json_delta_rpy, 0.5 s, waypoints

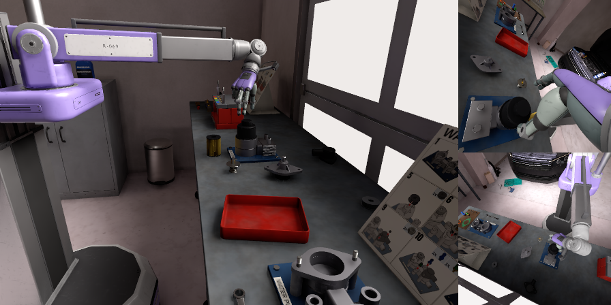R 699 81 187, 0 -2 -100, -46 -89 1, 90, tips 15 -5 122, 24 100 120, 6 100 123, -9 31 78, -18 32 70. Camera 596 -965 431, 3 93 -37, 100 -3 0

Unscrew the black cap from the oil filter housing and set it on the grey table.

{"arm": {"position": {"x": 0.1, "y": 1.5, "z": -12.8}, "rotation": {"roll": 0.5, "pitch": 0.1, "yaw": -0.4}, "grip": 0.97, "thumb": {"thumb_x": -0.3, "thumb_y": 0.4, "thumb_z": 0.2}, "index": {"index_x": 0.0, "index_y": 0.2, "index_z": 0.2}, "ring": {"ring_x": -0.1, "ring_y": 0.2, "ring_z": -0.8}, "little": {"little_x": 0.4, "little_y": 0.1, "little_z": 0.4}}}
